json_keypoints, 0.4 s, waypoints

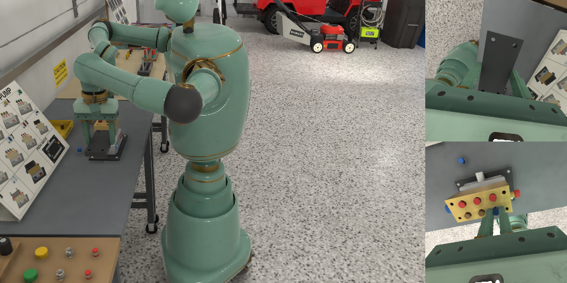R 370 -13 1000, 0 1 -100, -21 -98 -1, 13. L 398 320 1053, 0 0 -100, 98 -21 0, 58. Base. Camera 331 1276 1567, -24 -84 -49, -97 25 4
{"right": {"points": [369.8, -14.0, 1120.3, 373.3, 2.7, 1000.4, 366.4, -29.3, 1000.2]}, "left": {"points": [397.8, 319.9, 1172.8, 436.1, 311.8, 1052.9, 359.9, 327.9, 1052.8]}, "base": [0.0, 0.0, 0.000]}

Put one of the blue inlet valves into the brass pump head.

{"right": {"points": [370.6, -13.8, 1116.0, 373.6, 0.4, 996.1, 367.8, -26.5, 996.0]}, "left": {"points": [397.4, 319.8, 1173.6, 423.6, 314.3, 1053.7, 372.1, 325.2, 1053.6]}, "base": [0.3, -0.3, -0.001]}
